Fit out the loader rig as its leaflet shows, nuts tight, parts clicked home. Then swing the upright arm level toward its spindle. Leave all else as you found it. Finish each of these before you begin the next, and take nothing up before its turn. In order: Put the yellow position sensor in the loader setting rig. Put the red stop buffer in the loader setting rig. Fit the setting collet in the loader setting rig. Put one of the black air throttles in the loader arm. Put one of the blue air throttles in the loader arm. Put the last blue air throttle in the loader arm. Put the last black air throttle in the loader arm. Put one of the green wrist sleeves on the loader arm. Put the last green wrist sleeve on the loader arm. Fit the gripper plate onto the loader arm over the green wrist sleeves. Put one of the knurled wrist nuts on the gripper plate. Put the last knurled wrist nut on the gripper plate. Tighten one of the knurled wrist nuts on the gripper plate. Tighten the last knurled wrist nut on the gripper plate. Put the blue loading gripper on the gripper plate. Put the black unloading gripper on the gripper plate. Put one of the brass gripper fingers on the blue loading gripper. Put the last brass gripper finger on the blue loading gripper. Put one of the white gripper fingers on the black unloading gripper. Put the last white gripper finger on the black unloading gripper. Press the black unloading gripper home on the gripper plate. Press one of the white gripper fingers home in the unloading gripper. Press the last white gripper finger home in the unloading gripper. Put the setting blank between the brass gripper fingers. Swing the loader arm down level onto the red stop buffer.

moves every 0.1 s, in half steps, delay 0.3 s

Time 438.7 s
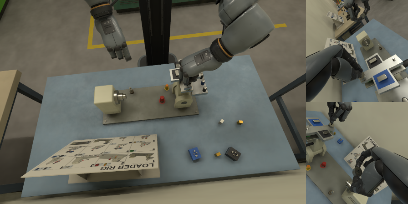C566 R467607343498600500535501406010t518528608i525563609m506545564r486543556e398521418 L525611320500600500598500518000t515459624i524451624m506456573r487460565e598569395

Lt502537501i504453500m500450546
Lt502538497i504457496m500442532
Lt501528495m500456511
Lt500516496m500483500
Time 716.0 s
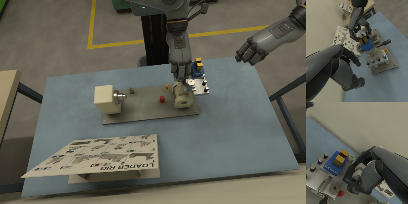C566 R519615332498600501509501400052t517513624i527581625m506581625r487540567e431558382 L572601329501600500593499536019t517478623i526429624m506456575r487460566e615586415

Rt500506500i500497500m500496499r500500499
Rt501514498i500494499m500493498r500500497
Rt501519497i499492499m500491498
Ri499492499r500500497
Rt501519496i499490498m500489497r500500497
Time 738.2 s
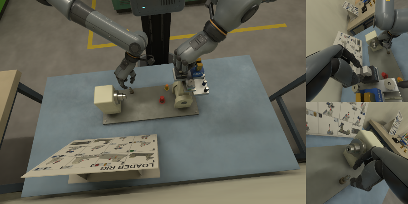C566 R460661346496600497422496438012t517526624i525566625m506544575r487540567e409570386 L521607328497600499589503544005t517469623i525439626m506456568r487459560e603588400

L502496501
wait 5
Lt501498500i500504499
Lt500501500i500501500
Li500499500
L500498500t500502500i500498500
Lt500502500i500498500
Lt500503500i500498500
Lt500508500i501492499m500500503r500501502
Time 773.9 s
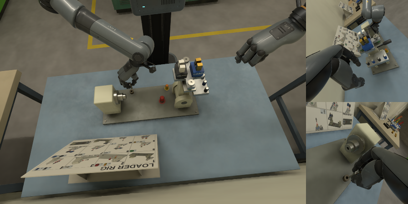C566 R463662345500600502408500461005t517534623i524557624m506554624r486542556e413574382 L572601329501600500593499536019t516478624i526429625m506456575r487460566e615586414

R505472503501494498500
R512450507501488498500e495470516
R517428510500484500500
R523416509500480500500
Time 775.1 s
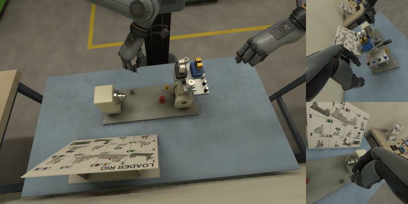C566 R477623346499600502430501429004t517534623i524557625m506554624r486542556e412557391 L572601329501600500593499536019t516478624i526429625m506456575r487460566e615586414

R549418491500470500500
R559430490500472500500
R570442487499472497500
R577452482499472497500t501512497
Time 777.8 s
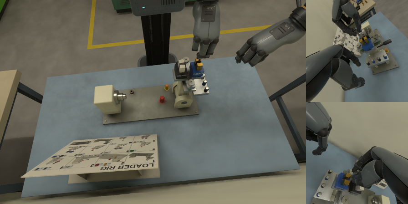C566 R534595333498600501491501400004t517535623i524557625m506554624r486542556e451552383 L572601329501600500593499536019t516478624i526429625m506456575r487460566e615587414

R502506501501500498500
R502506501i499490496m500493497
R500506500
R500506500
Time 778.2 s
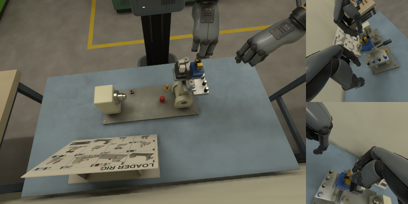C566 R535596334500600501491501400004t517535623i524557625m506554624r486542556e450553383 L572601329501600500593499536019t516478624i526429625m506456575r487460566e615586414

R499506502
R499508502
R500508500
R500508500
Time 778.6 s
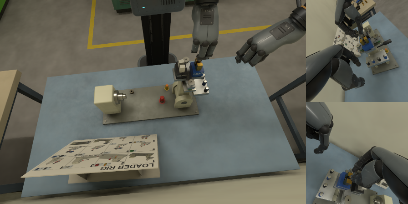C566 R535598334500600501491501400004t517535623i524557624m506554625r486542556e450553383 L572601329501600500593499536019t516478624i526429625m506456575r487460566e615586414

R500510500
R500510500
R499508502
R498506499
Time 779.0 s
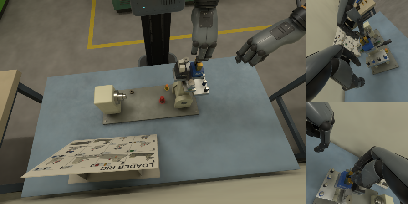C566 R535600334500600501491501400004t517535623i524557624m506554625r486542556e450554382 L572601329501600500593499536019t516478624i526429625m506456575r487460566e615586414

R498504499
R500502500
hold
hold
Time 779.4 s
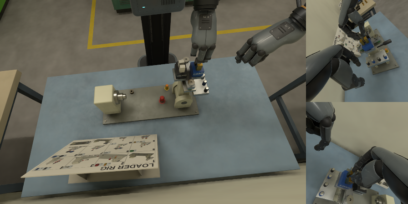C566 R535601334500600501491501400004t517535623i524557624m506554625r486542556e450554382 L572601329501600500593499536019t516478624i526429625m506456575r487460566e615586414

hold
Rt503515494
R500502500
R500504500
R499504502t501510497i499492497m500496498
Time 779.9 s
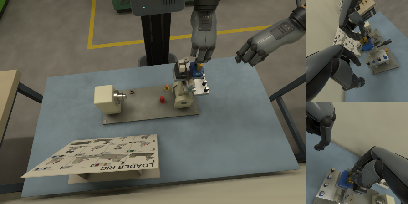C566 R535601334500600501491501400004t517535623i524557624m506554625r486542556e450554382 L572601329501600500593499536019t516478624i526429625m506456575r487460566e615586414

R499504502
R498504499
R500504500i499493497
R500504500
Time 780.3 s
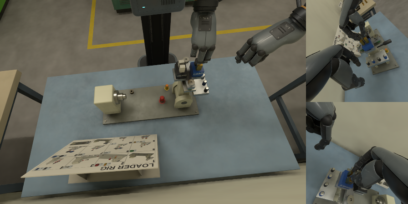C566 R535602334500600501491501400004t518535623i524557624m506554625r486542556e450554382 L572601329501600500593499536019t516478624i526429625m506456575r487460566e615586414

R500506500
R500508500t501513496i499492497
R500510500t501514495i499491497m500495497
R500510500t501516494m500494497
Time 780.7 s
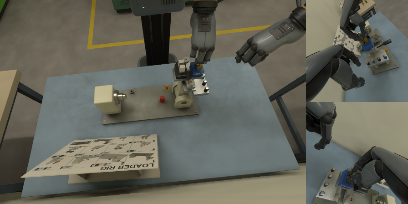C566 R535603334500600501491501400004t518534623i524557624m506553624r486542556e450555382 L572601329501600500593499536019t516478624i526429625m506456575r487460566e615586414

R501500498i499490497
Rt502515495
R500502500i499489496
hold
hold
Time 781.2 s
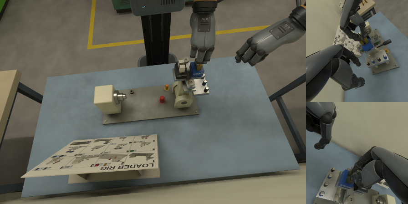C566 R535603334500600501491501400004t517535622i524557625m506554624r486542556e450555382 L572601329501600500593499536019t516478624i526429625m506456575r487460566e615587414

hold
hold
hold
R497500501
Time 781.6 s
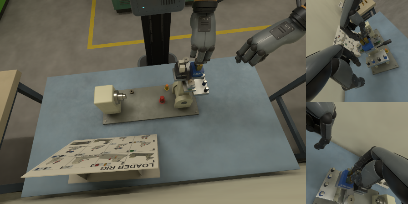C566 R535603334500600501491501400004t517535623i524557625m506554624r486542556e449555382 L572601329501600500593499536019t516478624i526429625m506456575r487460566e615586414

hold
R497502501t501512496i499491496m500496498
R499504502t501510497i499492497
R500506500
R500506500t501512496i499491497m500495498
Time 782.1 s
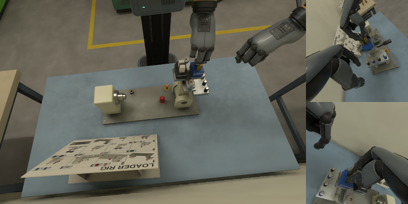C566 R534603334500600501491501400004t517535623i524557625m506554624r486542556e449555382 L572601329501600500593499536019t516478624i526429625m506456575r487460566e615587414

R500508500t501514495i499490496
R500510500t501515495m500494497
R500500500500500500500
Rt502515495
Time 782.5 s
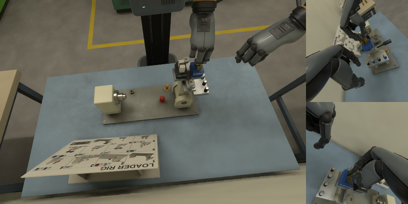C566 R534603334501600501491501400004t517535623i524557624m506554624r486542556e449555382 L572601329501600500593499536019t516478624i526429625m506456575r487460566e615586414

hold
hold
hold
hold
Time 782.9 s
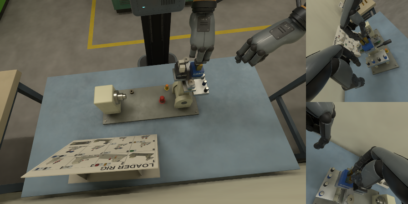C566 R534603334501600501491501400004t517535623i524557624m506554624r486542556e449555382 L572601329501600500593499536019t516478624i526429625m506456575r487460566e615587414

Rt502514496m500495498
R500500500t501510497i499493497m500497498r500501500
hold
R500502500
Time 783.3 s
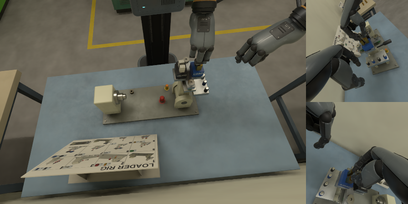C566 R534603334501600501491501400004t517535623i524557624m506554624r486542556e449555382 L572601329501600500593499536019t516478624i526429625m506456575r487460566e615586414

R500504500m500496499
R500504500
R500504500
R499504502
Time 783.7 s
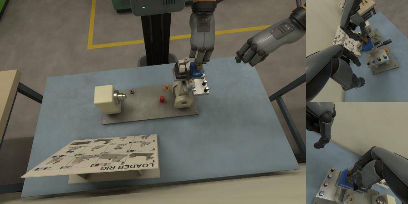C566 R534603334501600501491501400004t517535623i524557624m506554624r486543556e449555382 L572601329501600500593499536019t516478624i526429625m506456575r487460566e615586414

R499504502
Ri499492497m500496498
R498506499t501512496i499491497m500495497
R498508499t502514495i499490496m500494497
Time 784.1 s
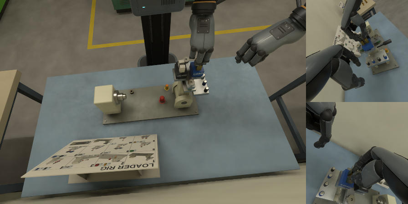C566 R534604334501600501491501400004t517535623i524557624m506554625r486543556e449555382 L572601329501600500593499536019t516478624i526429625m506456575r487460566e615586414

Rt502515495i499489496
R500500500
hold
hold
R498500499
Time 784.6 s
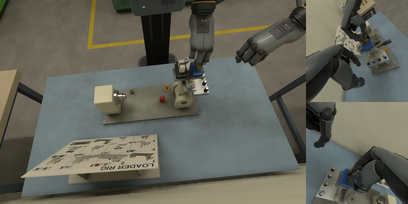C566 R534604334501600501491501400004t517535623i524557624m506554625r486543556e449555382 L572601329501600500593499536019t516478624i526429625m506456575r487460566e615587414

hold
hold
Rt501510497i499492497m500496498
hold
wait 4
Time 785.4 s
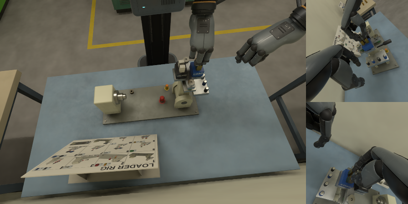C566 R534604334501600501491501400005t517534623i524557625m506554625r486543556e449555382 L572601329501600500593499536019t516478624i526429625m506456575r487460566e615586414

hold
R498498499
hold
Rt501511496
Rt501513496i499491497m500495498
Rt502515495i499490496m500494497
Rt502516495
Ri499490496
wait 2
Rt501508498i500495499m500497499
Rt500500499i500499500m500499500
Rt500499500i500501500m500501500
Rt500499500i500502500m500502500
Rt500499500i500502500m500503500
Rt500498500i500503500m500503500
Rt500495500i500505500m500509500r500498504
Rr500499505
Rt500499500r500499505
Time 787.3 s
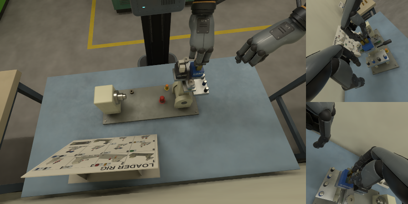C566 R534604334501600501491501400010t517531623i525560625m506556625r486543556e449555382 L572601329501600500593499536019t516478624i526429625m506456575r487460566e615586414

Rr500499505
Rr500499505
Rr500499504
hold
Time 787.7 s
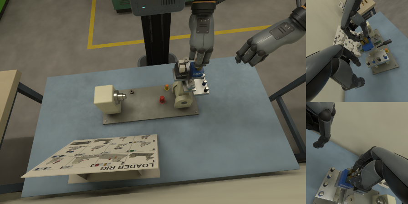C566 R534604333501600501491501400020t517528623i525564625m506564625r487542561e449555382 L572601329501600500593499536019t516478624i526429625m506456575r487460566e615586414

hold
R502496501t499495500i501506500m500506500r500500501
R502492501t499490500i501511500m500510500
R499484502
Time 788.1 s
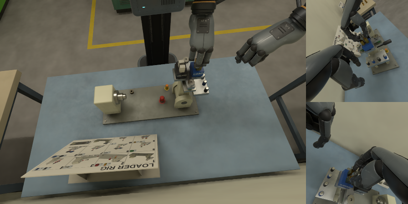C566 R534604334501600501491501400019t517529623i525564625m506564625r487541566e449555382 L572601329501600500593499536019t516478624i526429625m506456575r487460566e615586414

R499478502
R500474500
R500474500
R499474502
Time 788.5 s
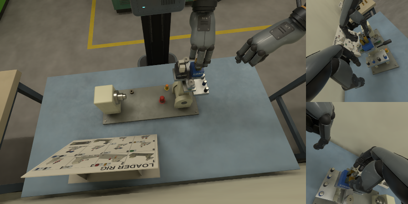C566 R534601334501600501491501400038t516519623i526575625m506574625r487541567e449554382 L572601329501600500593499536019t516478624i526429625m506456575r487460566e615586414

R500476504500502500500
R498480515497508498500
R495486525494516499500
R493492535492524498500
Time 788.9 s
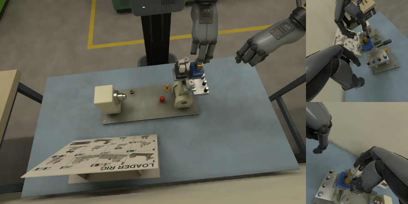C566 R534595334501600501490501400039t516519623i526575625m506574625r487541567e449552383 L572601329501600500593499536019t516478624i526429625m506456575r487460566e615586414

R491498543490530494500
R490504545490532494500
R488510544489532496500
R490516541489530496500
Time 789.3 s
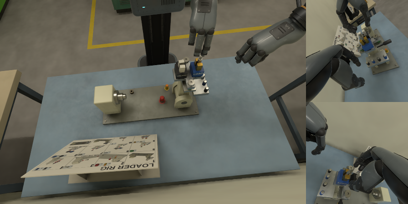C566 R533593341503600494474495404039t516519623i526575625m506574625r487541567e450548386 L572601329501600500593499536019t516478624i526429625m506456575r487460566e615586414

R491522536491530495500
R492526534491532495500
R492526534491532495500
R492526534489532496500e528486516
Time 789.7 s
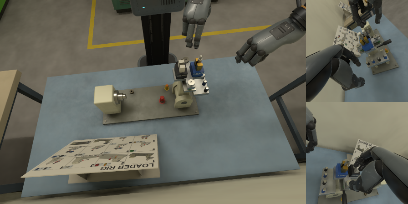C566 R531597350505599485452490413039t516519623i526575625m506574625r487541567e452546388 L572601329501600500593499536019t516478624i526429625m506456575r487460566e615586414

R491526532489532496500e532478525
R491526532491532495500e533478526
R492528530491532495500e534482524
R490532525490532494500e537486524
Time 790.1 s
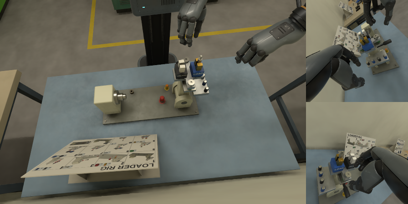C566 R529603356505597476432485429039t516519623i526575625m506574625r487541567e457543392 L572601329501600500593499536019t516478624i526429625m506456575r487460566e615587414

R492536518489530496500e538492522
R491538516490530497500e541496521
R492542514491532495500e542498520
R493542512490532494500
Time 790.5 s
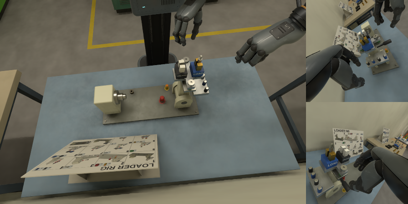C566 R527609361502594467416484448039t516519623i526575625m506574625r487541567e465540397 L572601329501600500593499536019t516478624i526429625m506456575r487460566e615586414

R492542509490532494500
R491542508490530494500
R491542508491528495500
R493542505493524496500
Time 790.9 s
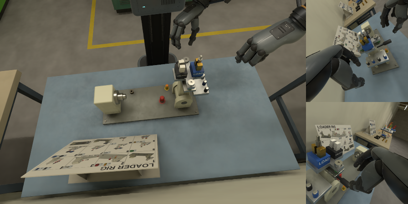C566 R525618364497592460406484471039t516519623i526575625m506574625r487541567e473542398 L572601329501600500593499536019t516478624i526429625m506456575r487460566e615586414

R493540496495516497500
R494540487498508499500e507528481
R496536484
R496528486
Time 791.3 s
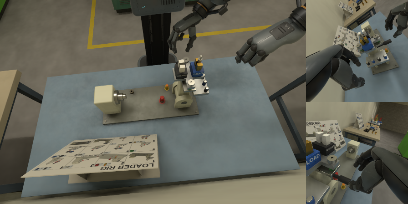C566 R524628364492589456402486489039t516519623i526575625m506574625r487541567e478547396 L572601329501600500593499536019t516478624i526429625m506456575r487460566e615586414

R498516492498500499500e497516485
R499506497
hold
R500500500
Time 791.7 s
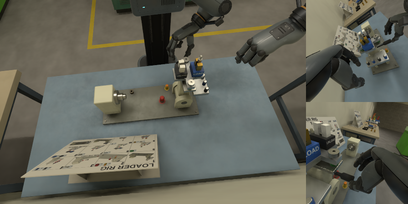C566 R523633361492589456401486490039t516519623i526575625m506574625r487541567e479551394 L572601329501600500593499536019t516478624i526429625m506456575r487460566e615587414

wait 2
R501502498
R499506497
R499508495
R499510495
R499510495
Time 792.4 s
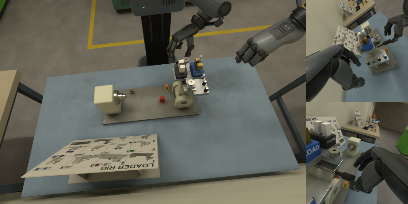C566 R523634361492589455401486490039t516519623i526575625m506574625r487541567e479553392 L572601329501600500593499536019t516478624i526429625m506456575r487460566e615586414

R499510495
R500510496
R500510496
R499510495
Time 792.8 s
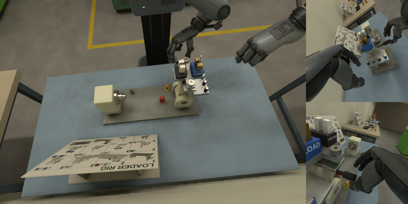C566 R523636360492589455401486491039t516519623i526575625m506574625r487541567e479554391 L572601329501600500593499536019t516478624i526429625m506456575r487460566e615586414

R499510495
R499510495
R500510496
R500510496
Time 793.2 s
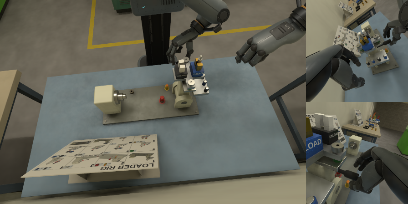C566 R523639358492589455401486491039t516519623i526575625m506574625r487541567e480555390 L572601329501600500593499536019t516478624i526429625m506456575r487460566e615586414

R499508495
R499508495
R498508496
hold
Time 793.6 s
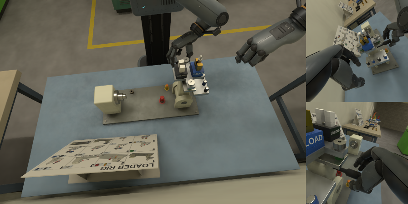C566 R523641357492589455401486490039t516519623i526575625m506574625r487541567e480557390 L572601329501600500593499536019t516478624i526429625m506456575r487460566e615586414

hold
hold
Rt500504500i500496500m500495500
Rt500505500i499495500m500494500
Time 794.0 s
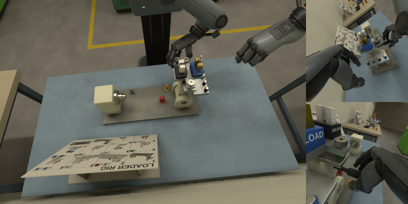C566 R522642357492589455401486490039t516519623i526575625m506574625r487541567e480557389 L572601329501600500593499536019t516478624i526429625m506456575r487460566e615586414

R500500500t500505500i499495500m500494500
Rt500504500i499494500m500494500
Rt500504500i499494500m500494500
Ri499494500m500494500
Rt500504500i499494500m500494500
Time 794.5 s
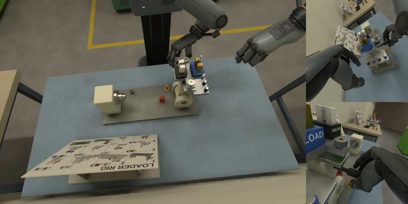C566 R523642357492589455401486491027t516524623i526569625m506567625r487541567e480557389 L572601329501600500593499536019t516478624i526429625m506456575r487460566e615586414

Rt500504500i500496500m500494500
Rt500504500i500499499m500494499
Rt501502500i500496499m500498499
Rt502516496i499489497m500492496r500500498
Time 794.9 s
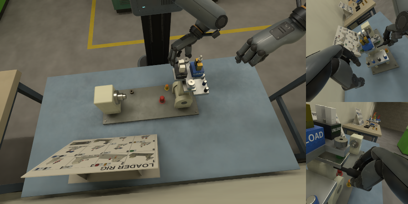C566 R522642357492589455401486491017t516528624i525563625m506560625r487541567e480557389 L572601329501600500593499536019t516478624i526429625m506456575r487460566e615586414

Rt503528489i499483494m500486492r500500497
Rt504534484i498480492m500483490
Rt505533485m500484491r500500497
Rt505533485i498479492m500483491r500500497
Rr500500497
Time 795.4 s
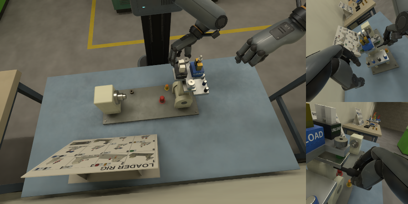C566 R522643356492589455401486491013t516531623i525562625m506558624r487541564e480558389 L572601329501600500593499536019t516478624i526429625m506456575r487460566e615586414

Rr500500497
hold
R502498501503500499500r500501497
hold
